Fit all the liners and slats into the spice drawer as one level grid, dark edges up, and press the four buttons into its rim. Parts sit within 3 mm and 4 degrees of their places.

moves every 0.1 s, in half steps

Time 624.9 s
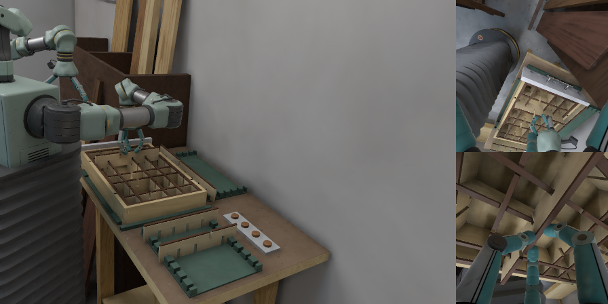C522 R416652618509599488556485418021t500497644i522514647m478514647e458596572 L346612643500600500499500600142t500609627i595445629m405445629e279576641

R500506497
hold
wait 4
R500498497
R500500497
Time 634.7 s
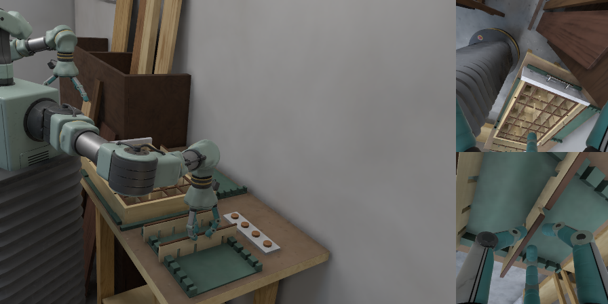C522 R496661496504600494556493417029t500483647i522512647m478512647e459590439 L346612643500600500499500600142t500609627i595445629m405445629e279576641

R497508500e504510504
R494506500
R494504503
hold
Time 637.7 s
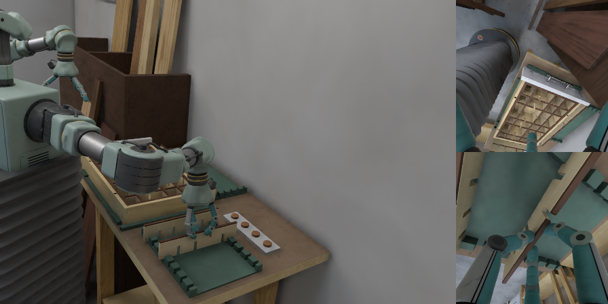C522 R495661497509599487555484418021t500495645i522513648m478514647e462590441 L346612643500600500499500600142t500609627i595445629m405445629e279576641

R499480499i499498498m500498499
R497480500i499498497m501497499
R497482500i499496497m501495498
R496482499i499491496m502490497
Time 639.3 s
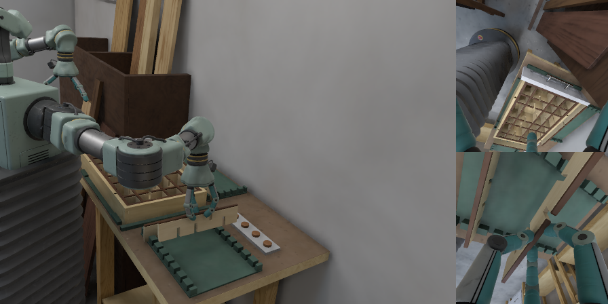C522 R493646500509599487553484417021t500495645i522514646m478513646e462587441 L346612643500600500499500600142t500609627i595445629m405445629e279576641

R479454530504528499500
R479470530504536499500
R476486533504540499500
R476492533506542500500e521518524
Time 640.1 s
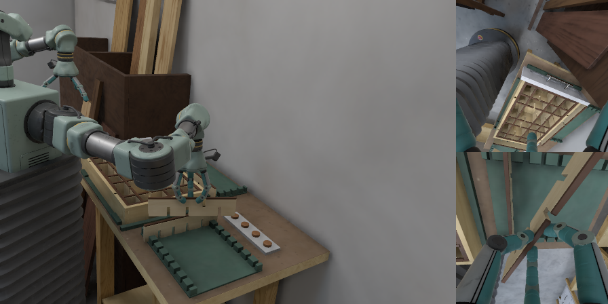C522 R487641511505599490511489401021t500495645i522513646m478513646e468590448 L346612643500600500499500600142t500609627i595445629m405445629e279576641

R476498533504542499500
R477496531506544500500
R477496531504544501500
R477496531504542501500
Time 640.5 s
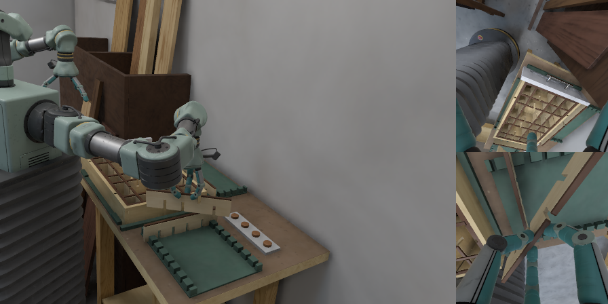C522 R483641517503600492486492401021t500495645i522513646m478513646e471591452 L346612643500600500499500600142t500609627i595445629m405445629e279576641

R476498533503542500500
R473496533504542499500
R473496535503542500500
R473496535504542501500
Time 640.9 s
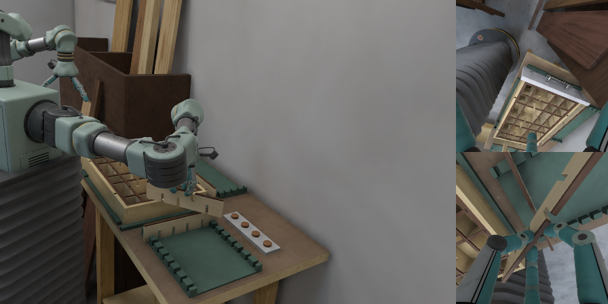C522 R480641522501600493465494407021t500495645i522513646m478513646e474592457 L346612643500600500499500600142t500609627i595445629m405445629e279576641

R475496534504544501500
R477496534503544500500
R477496531503544500500
R479498533501542501500
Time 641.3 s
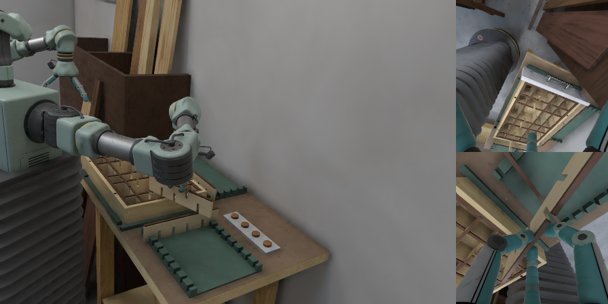C522 R476641529499600495439495421021t500495645i522513646m478513646e477593462 L346612643500600500499500600142t500609627i595445629m405445629e279576641

R477498531503542503500
R479496533501542501500
R477496531501544501500
R476496530501544501500
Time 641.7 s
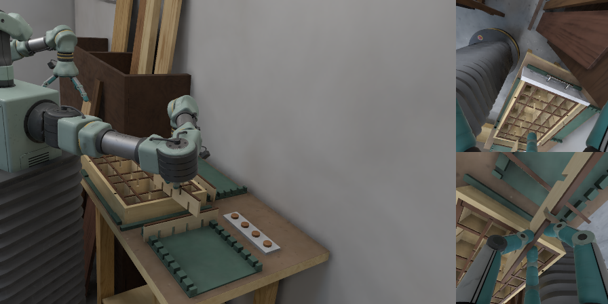C522 R473641535497600496422495438021t500495645i522513646m478513646e479593467 L346612643500600500499500600142t500609627i595445629m405445629e279576641

R477496528503544500500
R479496527501542499500e513492530
R480496525501542499500
R480496525500542500500
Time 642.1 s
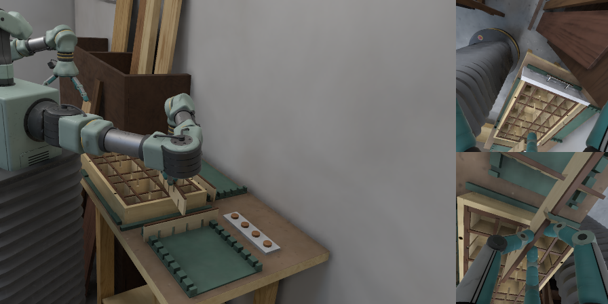C522 R470641539496600498409496460021t500495645i522513646m478513646e481592471 L346611643500600500499500600142t500609627i595445629m405445629e279576641

R479498524500544500500
R477498526500544500500
R477496526501544499500
R479496524501542499500e510494533
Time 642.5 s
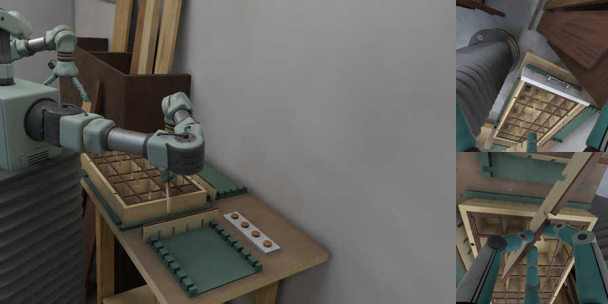C522 R466641544496600499401496484021t500495645i522513646m478513646e483592476 L346612643500600500499500600142t500609627i595445629m405445629e279576641

R479496524501542499500
R479496524500542500500
R479500527500544500500
R479500527500544500500
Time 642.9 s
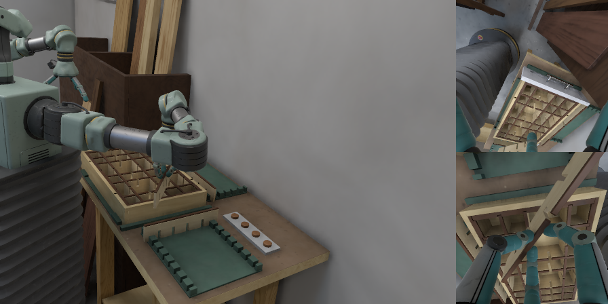C522 R463641548496600500401496510021t500495645i522513646m478513646e485591481 L346612643500600500499500600142t500609627i595445629m405445629e279576641

R480498525500544500500e509496537
R480496525500542500500
R480496525500542500500
R480498525500542500500
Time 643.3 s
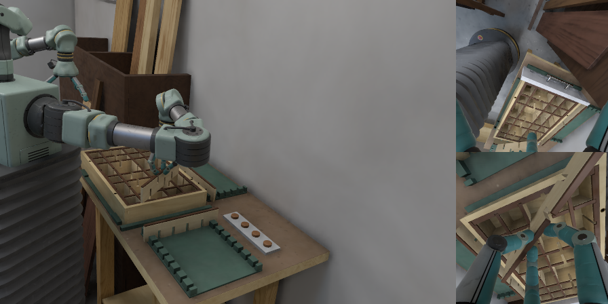C522 R461641553496600501405496531021t500495645i522513646m478513646e486591486 L346612643500600500499500600142t500609627i595445629m405445629e279575641

R479496527500544500500
R480494528501544501500e506498540
R480494528501544501500 Le504506499
R480496525501542501500e504496535
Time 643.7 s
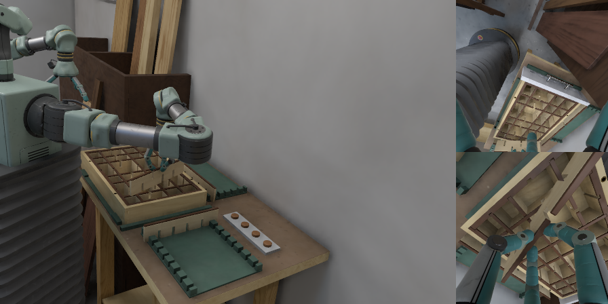C522 R458641558496600502416496554021t500495645i522513646m478513646e487591492 L346612643500600500499500600142t500609627i595445629m405445629e279575641

R479500527500542500500
R477498531500542500500
R473504535501540501500
R472506537501536501500
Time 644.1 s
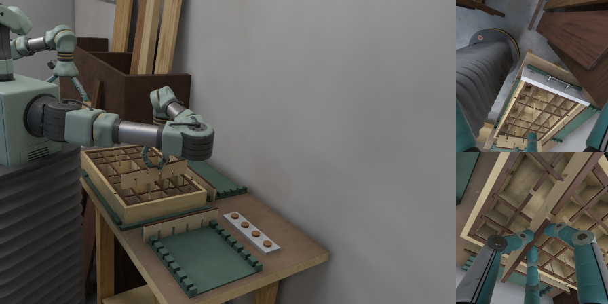C522 R454642564496600503434495575021t500495646i522513646m478513646e488592499 L346612643500600500499500600142t500609627i595445629m405445629e279576641

R473504533501528501500
R477502526500520500500e500502542
R486502514
hold
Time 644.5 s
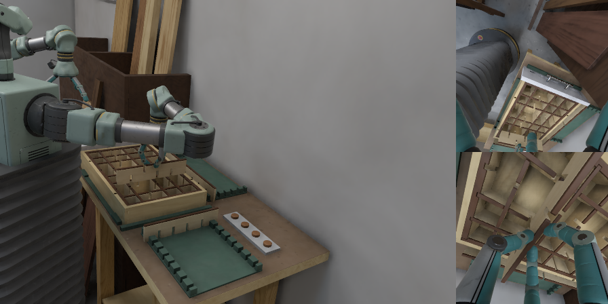C522 R451642568497600504443495582021t500495646i522513646m478513646e488593506 L346612643500600500499500600142t500609627i595445629m405445629e279575641

hold
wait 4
R497498500
R496500499
R496502499
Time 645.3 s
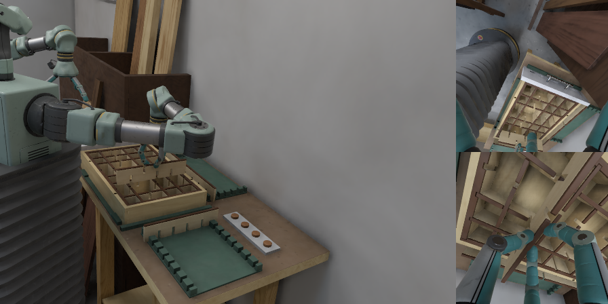C522 R451643568497600504443495582021t500495646i522513646m478513646e488593506 L346612643500600500499500600142t500609627i595445629m405445629e279575641

R497504497499500499500
R499506499
R499506499
R499506499499500499500
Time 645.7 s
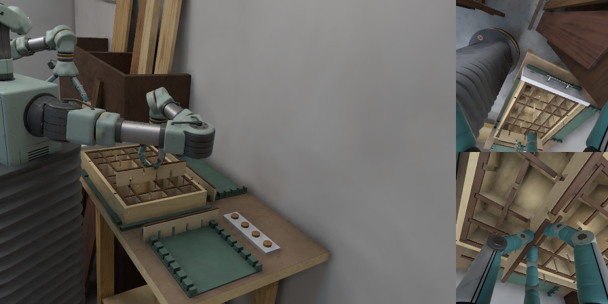C522 R450644568497600503443496582021t500495646i522513646m478513646e488593507 L346612643500600500499500600142t500609627i595445629m405445629e279575641

R497506497
R497504497499500499500
hold
hold
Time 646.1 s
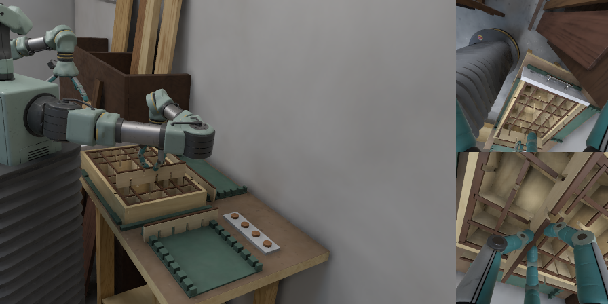C522 R450646568498600502443497582021t500495646i522513646m478513646e488594507 L346612643500600500499500600142t500609627i595445629m405445629e279575642

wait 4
R499498499
R499500496499500499500
hold
R499500496
R499500499
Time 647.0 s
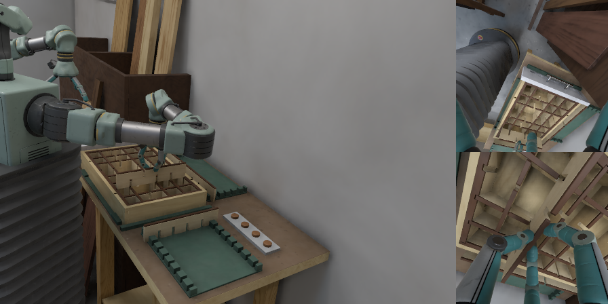C522 R451646568498600501443498582021t500495646i522513646m478513646e488594507 L346612643500600500499500600142t500609627i595445629m405445629e279575641

hold
R497500500
R497500500
R497502500
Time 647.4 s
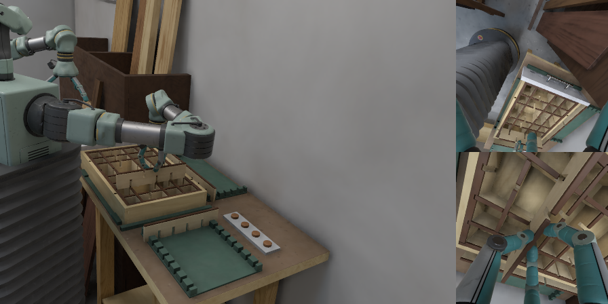C522 R451646568498600501443498582021t500495646i522513646m478513646e488594507 L346612643500600500499500600142t500609627i595445629m405445629e279575641

R497502500
hold
R499500499
hold
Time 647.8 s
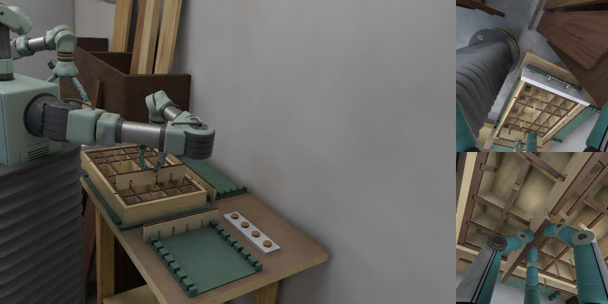C522 R451647568498600501443498582021t500495646i522513646m478513646e488595508 L346612643500600500499500600142t500609627i595445629m405445629e279575641

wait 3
R497498497
R497500497
R497504497
R497506497
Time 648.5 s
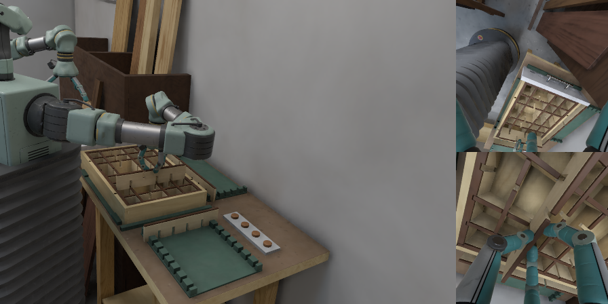C522 R451648568498600501443498582021t500495646i522513646m478513646e488595507 L346612643500600500499500600142t500609627i595445629m405445629e279575641

R497508497
R499508496
R499510496
R499510496
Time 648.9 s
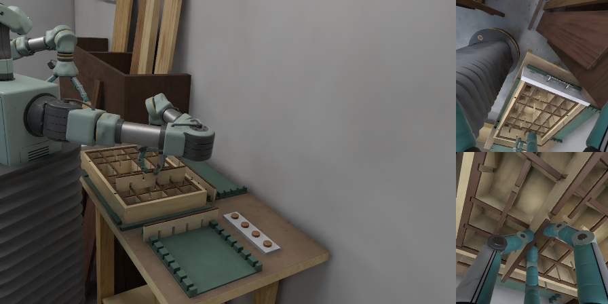C522 R451650568498600501443498582021t500495646i522513646m478513646e488596507 L346612643500600500499500600142t500609627i595445629m405445629e279575641

R497510497
R499510499
R499510499501500501500
R497508497
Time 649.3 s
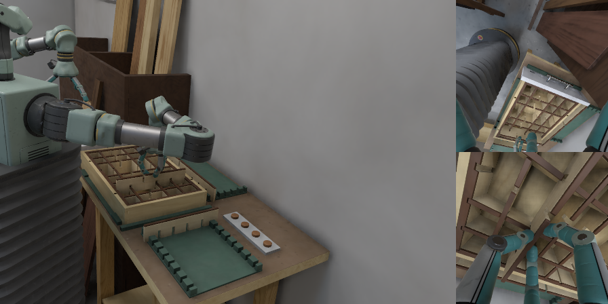C522 R451652568498600501443498582021t500495646i522513646m478513646e488597507 L346612643500600500499500600142t500609627i595445629m405445629e279575641

R496504499
hold
hold
R497498497
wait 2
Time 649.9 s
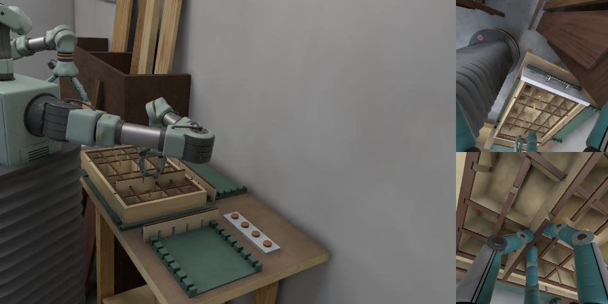C522 R450653568498600502443497582021t500495646i521513646m478513646e488597506 L346612643500600500499500600142t500609627i595445629m405445629e279575641

hold
R496498499
R496500499
R496502499
R499504499499500499500
R497506497
